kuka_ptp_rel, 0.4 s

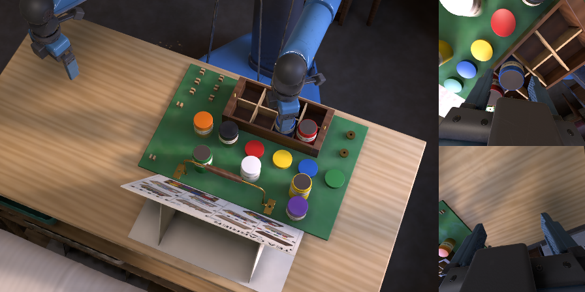R joints 9 31 79 0 -109 2, 602 -302 234, 0 0 -100, -20 -98 0, 94. L joints 5 -4 106 0 -102 -56, 412 248 126, 1 0 -100, -77 -63 -1, 61. Torso joints 815. Base. Camera 1191 489 1614, -38 -21 -90, -48 88 0

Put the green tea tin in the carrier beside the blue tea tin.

R: PTP_REL {A1 0.03, A2 -0.16, A3 0.37, A4 0.01, A5 -0.15, A6 -0.02}
L: PTP_REL {A1 -8.51, A2 10.68, A3 -11.60, A4 -0.11, A5 0.69, A6 26.93}
L: GRIP(63.9)
